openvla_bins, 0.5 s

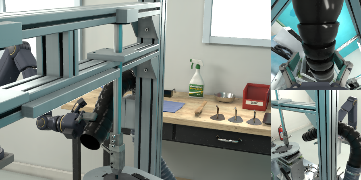R -105 119 1400, 89 3 -45, -33 -64 -69, 96. Camera 1660, 2 -97 -23

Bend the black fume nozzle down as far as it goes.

127 126 107 100 124 137 255
